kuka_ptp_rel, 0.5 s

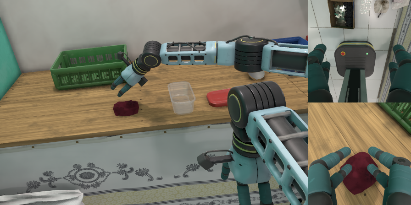R joints 82 53 -77 39 65 -47 115, 679 -626 91, 60 -38 -70, -54 -84 0, 29, tips 19 -23 131, 19 23 131, -19 23 131, -19 -23 131. L joints 94 9 -82 92 -86 98 -7, 409 -45 120, 0 0 -100, 0 -100 0, 112, tips 19 66 131, 19 -66 131, -19 -66 131, -19 66 131. Torso joints 406. Camera 571 305 581, -1 -85 -52, -99 7 -9

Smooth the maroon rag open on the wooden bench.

R: PTP_REL {A1 -5.22, A2 -3.75, A3 1.48, A4 -6.01, A5 0.81, A6 4.88, A7 -1.43}
L: PTP_REL {A1 0.01, A2 0.02, A3 0.01, A4 0.07, A5 0.00, A6 0.00, A7 0.05}
